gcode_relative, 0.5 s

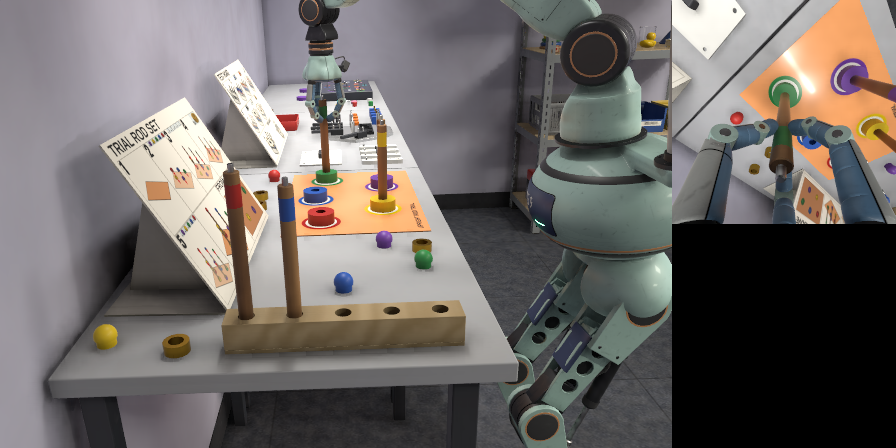R 506 -314 164, 1 1 -100, -35 94 0, 13, tips 0 -16 144, 12 7 144, -12 7 144. Base. Camera 470 1145 433, 1 -94 -35, -100 0 -4

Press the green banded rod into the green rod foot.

G91 G1 X0.1 Y0.1 Z9.1 A0.0 B0.0 C0.0 S0.0
